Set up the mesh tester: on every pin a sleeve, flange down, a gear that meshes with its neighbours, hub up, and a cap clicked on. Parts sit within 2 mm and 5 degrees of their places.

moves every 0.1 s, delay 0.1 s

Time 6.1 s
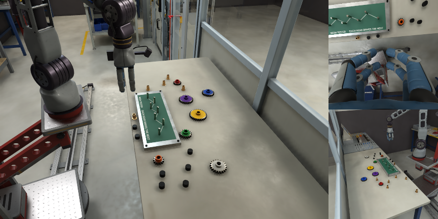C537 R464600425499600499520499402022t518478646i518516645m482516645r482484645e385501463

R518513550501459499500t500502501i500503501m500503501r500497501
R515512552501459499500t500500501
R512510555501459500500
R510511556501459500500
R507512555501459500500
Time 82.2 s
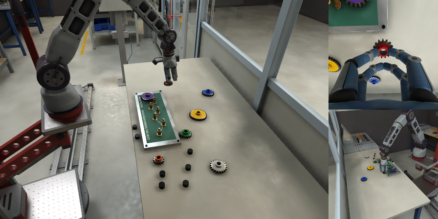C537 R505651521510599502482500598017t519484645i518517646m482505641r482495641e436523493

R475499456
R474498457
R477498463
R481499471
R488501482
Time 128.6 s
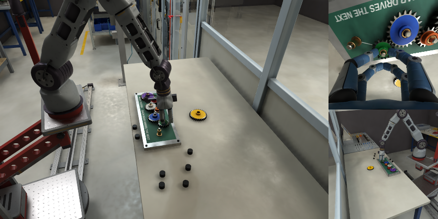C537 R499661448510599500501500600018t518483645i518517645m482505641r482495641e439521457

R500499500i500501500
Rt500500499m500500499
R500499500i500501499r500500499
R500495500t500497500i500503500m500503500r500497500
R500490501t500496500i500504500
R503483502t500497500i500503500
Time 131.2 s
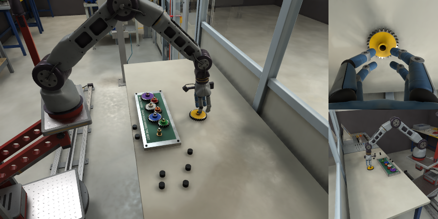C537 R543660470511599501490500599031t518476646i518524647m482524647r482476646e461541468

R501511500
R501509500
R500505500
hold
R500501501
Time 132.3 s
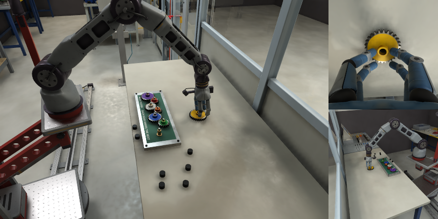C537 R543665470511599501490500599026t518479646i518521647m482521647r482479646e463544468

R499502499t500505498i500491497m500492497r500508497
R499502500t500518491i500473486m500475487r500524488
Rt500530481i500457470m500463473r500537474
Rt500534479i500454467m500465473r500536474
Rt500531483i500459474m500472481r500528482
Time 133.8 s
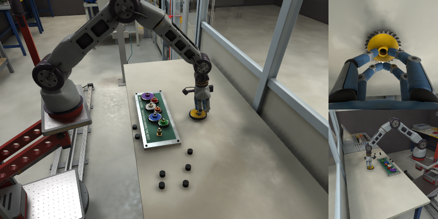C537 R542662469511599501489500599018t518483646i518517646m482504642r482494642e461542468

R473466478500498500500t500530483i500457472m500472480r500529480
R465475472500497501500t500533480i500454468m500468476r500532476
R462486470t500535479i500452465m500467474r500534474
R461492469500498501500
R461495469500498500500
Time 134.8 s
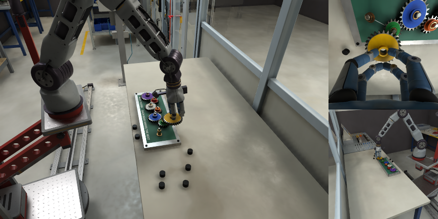C537 R507649441511599502482500598017t518484646i518517646m482504642r482495642e435519454

R473500480499498501500
R484501487499498500500
R492501493
R497501497
R499499499500500501500
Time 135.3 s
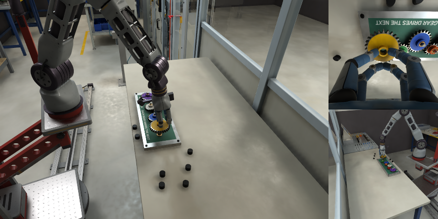C537 R495650432511599502479500598017t518484646i518517646m482504642r482495642e429516450

hold
hold
R500499500
R500500501500502500500
R500501502500503500500
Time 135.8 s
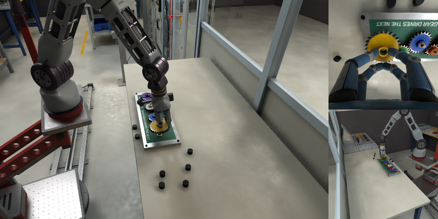C537 R494650432510599502479500598017t518484646i518517646m482504642r482495642e429516450

R499503502
R499504500500501501500
R499504500
R500504501
R500504501
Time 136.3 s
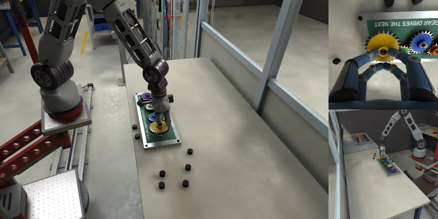C537 R494652432510599502482500598017t518484646i518517646m482504642r482495642e431517450

R500504499
R499504499
R499504500
R499504500
R499505500
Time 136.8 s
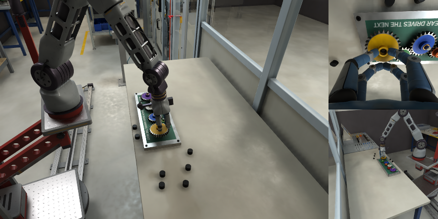C537 R494655432510599502482500598017t518484646i518517646m482504642r482495642e433518449

R500505500
R500504500
R500503500
R499503500
R500504500
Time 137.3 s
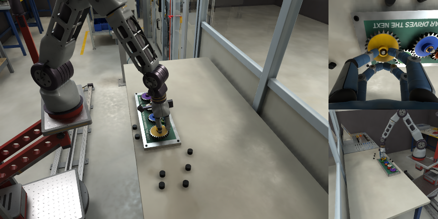C537 R494658432510599502482500598017t518484646i518517646m482504642r482495642e435520448

R500504500
hold
hold
hold
R500500501t501526486i499461476m500474482r500527482
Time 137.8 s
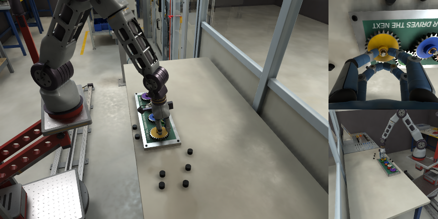C537 R494660432510599502482500598017t518484646i518517646m482504642r482495642e436521448

Rt500510496i500485494m500490495r500510495
R500499501t499500500i500500501m500499500r500501500
R500498500t499500500i500501500m500501500r500499500
R500498499t500500499
R500497499t500500499i500500499m500500499r500500499
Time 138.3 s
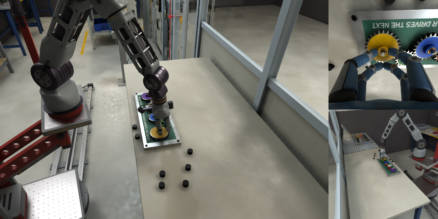C537 R494660433510599502482500598022t518481646i518519647m482506643r482493643e436520448

R500494500t500498499i500502499m500502499r500498499
R500490499t500495500i500504499m500508501r500492501
R499483494t501496501i500504500m500512503r500489503
R498477487499499500500i500502501m500512504r500489504
R496481471499499501500m500509503r500492503
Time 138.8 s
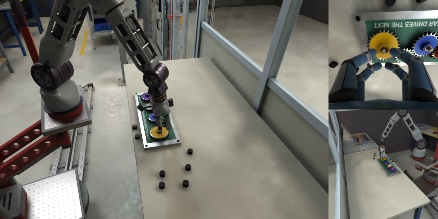C537 R494655431510599502482500598029t518477646i518523646m482513643r482486643e433518449

R496490455500498502500r500495502
R495496446500498502500i500499500m500503501
R495497444499498502500
R496497442499498502500r500499500
R497499441499498502500m500501500
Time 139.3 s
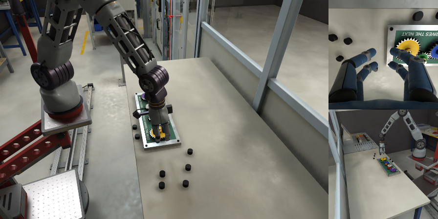C537 R491649409507600502479500598030t519477646i518523647m482522646r482478646e429519439

R497502444499499502500
R497505448499499502500
R496510449499498502500
R495515451499498502500
R496521462499498502500
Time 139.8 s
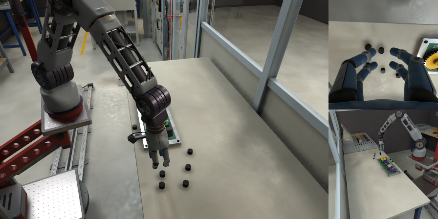C537 R489651379503600501475499597030t519477646i518523647m482523646r482478646e431527423

R497522476499498502500
R499518488
R500511495499499501500
R500505499
hold
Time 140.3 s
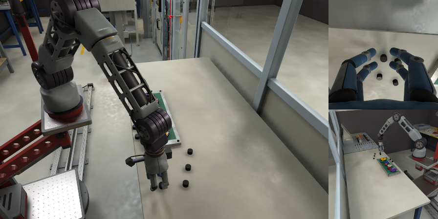C537 R487661367500600501473499596030t519477646i518523647m482523646r482477646e435535414

hold
hold
R501506500
R501511500
R501514500
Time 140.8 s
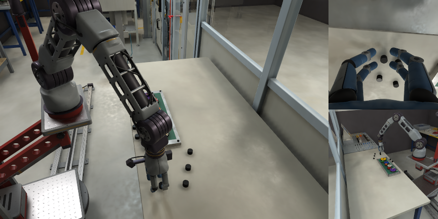C537 R488663367500600500472500596030t519477646i518523647m482523646r482477646e436536414

R500513501
R501510501
R501506500
R500503500
hold
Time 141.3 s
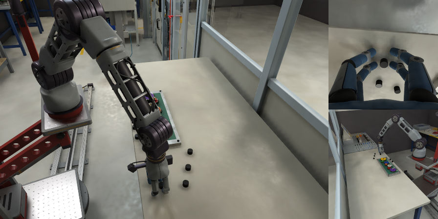C537 R488668367500600500472500596030t519477646i518523647m482523646r482477646e438539412

R500500500
hold
Rt500501500i500497500m500499500r500501500
R500501500t500505500i500494500m500495500r500504500
hold
R500501500t500505500i500494500m500495500r500505500
Rt500504500m500496500r500505500
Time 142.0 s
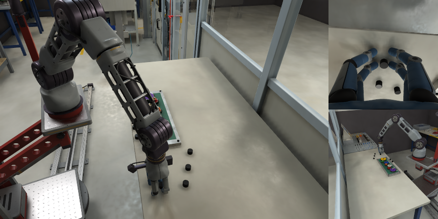C537 R488668367500600500472500596022t519481646i518518647m482519647r482480646e438539412

Rt500503499i500494498m500495499r500505499
Rt500509496i500485493m500485494r500515494
Rt500515493i500476488m500475488r500524488
R499499500i500481491m500476489r500523489
R499495500t500506497i500491495m500479490r500521490
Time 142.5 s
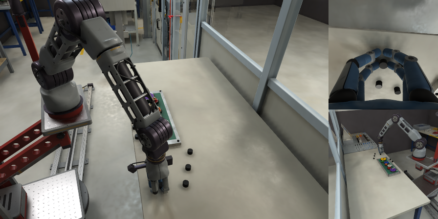C537 R488668367500600500472500596000t519491643i518504641m482516646r482484646e438539412

R500489502t500505498i500494497m500481492r500518492
R501480508t500503499i500496498m500483493r500517493
R501474516500501500500r500516494
R499474529t500502499i500497499m500484494r500515494
R498479539500502500500i500498499m500485494r500514495
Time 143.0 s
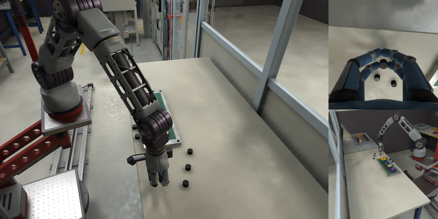C537 R488660371500600500473500596000t519491643i518503641m482516646r482484646e435534416

R497484546t500501499i500499499m500486495r500513495
R496490549500502501500i500499499m500487495
R496496550r500512495
R497500550500502500500t500503499i500496499m500485494r500515494
R498501549t500505499i500494498m500482493r500517493
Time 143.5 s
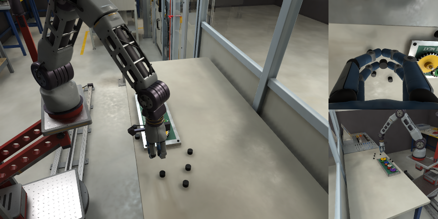C537 R487653395500600499476500597000t519490643i518504641m482516646r482483646e431523431

R499501548501502500500t500505498i500493497m500481492r500518492
R499501547i500494497m500482493r500518493
R500500546501501500500t500494503i500512505m500499501r500502501
R499499541500502500500
R499499532
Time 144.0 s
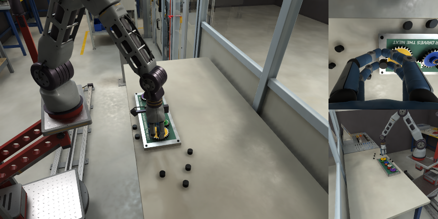C537 R486654420500600500479500598000t519490644i518504642m482516646r482483646e431518444

R499499521501501500500m500497500r500504500
R499500512501501500500m500496499
R499501505r500505499
Rm500495498
Rr500505498
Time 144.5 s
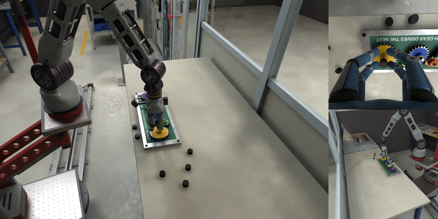C537 R486653431500600500481501598013t519485646i518515647m482518648r482483648e430517450

Rm500494498r500506498
hold
Rm500493498r500506497
hold
Rr500507497
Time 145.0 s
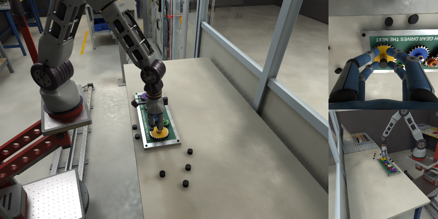C537 R486653431500600500481500598013t519485646i518515647m482517647r482483648e430517450

Rm500492497
hold
Rr500508497
R499500500m500491497
R498501500
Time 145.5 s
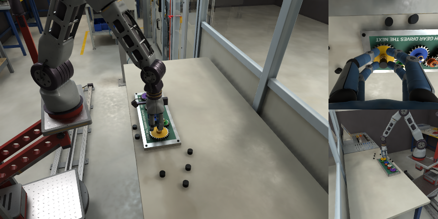C537 R486653431500600500481500598013t519485646i518515647m482517647r482483647e430517450

R499503500r500509497
R500506500
R501507500m500490497
R500505500r500510497
R500502500
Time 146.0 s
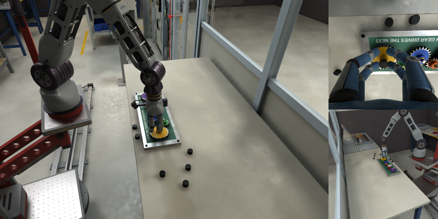C537 R486656431500600500481500598013t519485646i518515647m482517647r482483647e431518449

Rm500489496
Rr500511497
hold
Rt500502500i500498500m500494498r500505498
R500501500t500503499i500495498m500493497r500507497
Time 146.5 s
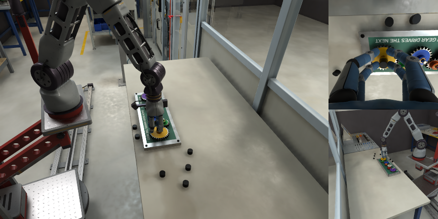C537 R486656431500600500481500598013t519485646i518515647m482517647r482483647e432518449

Rt500510496i500484494m500483493r500518493
R500503500t500517492i500475487m500472486r500528486
R499505499t500517491i500475486m500468483r500532483
R499506499t500513493i500482489m500469484r500530484
R499506499t500511494i500484491m500471486r500528486
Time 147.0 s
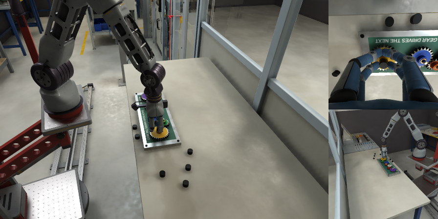C537 R486657431500600500481500598000t519493644i518504642m482516646r482485646e432518449

R499506500t500510495i500485492m500472487r500527488
Rr500526488
Ri500486492m500472487
hold
Rt500509496m500473488r500525489
R499502499t500503498i500495497m500481492r500517493
R499500499t500492501i500509502m500496498r500502499
